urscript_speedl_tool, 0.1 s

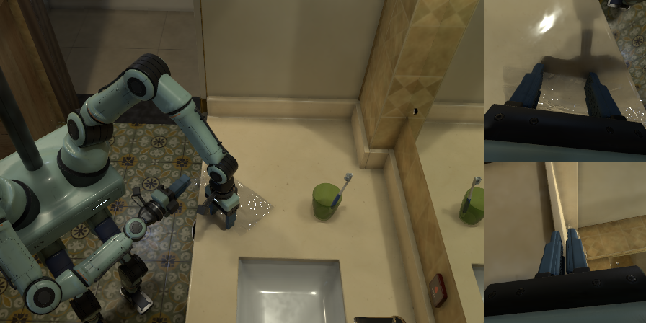R -172 1176 902, 62 -7 78, -5 -100 -5, 10. L -51 1164 758, -3 100 -3, -69 0 72, 60. Camera 1961, 1 77 64, 100 -1 0

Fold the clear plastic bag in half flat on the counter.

speedl(in_tool([0.000, 0.000, 0.000, 0.00, 0.00, 0.00]), a=5) # right
rq_move(228) # right
speedl(in_tool([0.000, 0.000, 0.000, 0.00, 0.00, 0.00]), a=5) # left
rq_move(92) # left
